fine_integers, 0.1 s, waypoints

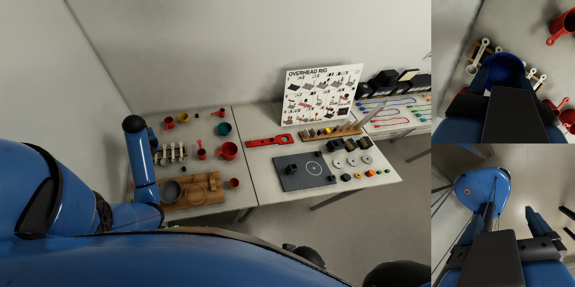R 123 -215 54, 0 0 -100, 0 -100 0, 94. L 457 416 101, 19 17 -97, 66 -75 0, 61. Base. Head 12 58. Camera 98 14 807, 52 11 -85, 21 -98 0
12270,-21536,5428,31409,0,-12,9400,45727,41619,10129,-28285,-10689,-3749,6068,0,0,0,2093,10107

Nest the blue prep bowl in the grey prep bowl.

12245,-21543,5471,31414,-1,-3,9400,34395,31531,10396,-27632,-12105,-3646,7066,-19,17,0,2037,10036
